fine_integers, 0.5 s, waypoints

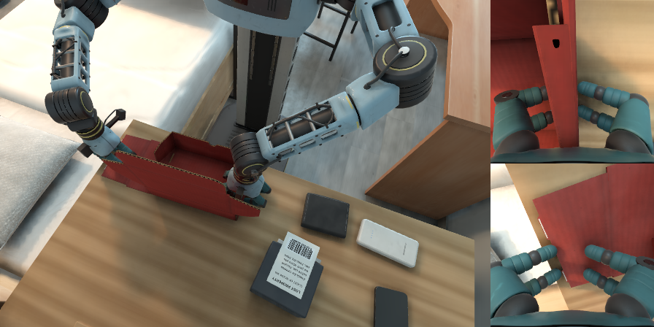R 536 -218 -3, 2 13 -99, 19 97 13, 32, tips 19 -26 110, 19 23 109, -19 23 109, -19 -23 109. L 500 136 -5, 1 -1 -100, -1 100 -1, 10, tips 19 14 110, 19 -13 109, -19 -13 109, -19 13 109. Base. Camera 758 211 699, -44 -13 -89, -36 93 4
53569,-21798,-309,2978,31125,2101,3211,1857,-2565,10988,1857,2266,10905,-1857,2295,10886,-1857,-2322,10935,49986,13644,-511,-88,31362,-185,1043,1861,1380,10951,1857,-1282,10864,-1857,-1313,10881,-1857,1343,10898,0,0,0

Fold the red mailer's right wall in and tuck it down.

53644,-21315,79,3113,31041,2205,1757,1858,-1725,10769,1857,2294,10918,-1857,2333,10914,-1857,-2296,10913,49896,13568,-1649,-66,31405,-62,2530,1861,1329,10908,1857,-2786,11864,-1857,-2514,11781,-1857,1180,10775,-6,3,3
